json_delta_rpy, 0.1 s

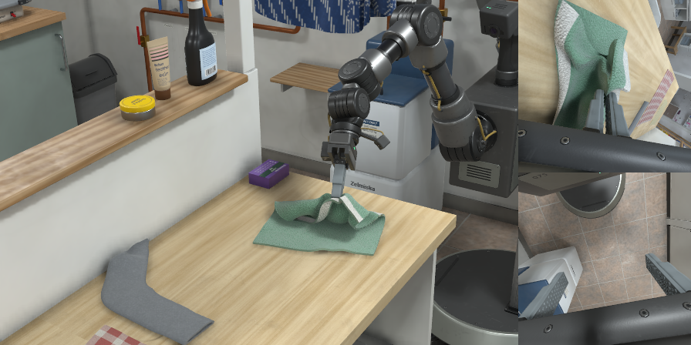R 312 51 207, 0 0 -100, 0 100 0, 110. L 136 821 78, -23 67 -71, -22 68 70, 5. Camera -604 2133 879, 52 -73 -44, -82 -57 -4

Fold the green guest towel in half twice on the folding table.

{"left": {"position": {"x": 0.4, "y": 0.2, "z": -4.8}, "grip": 0.00}}
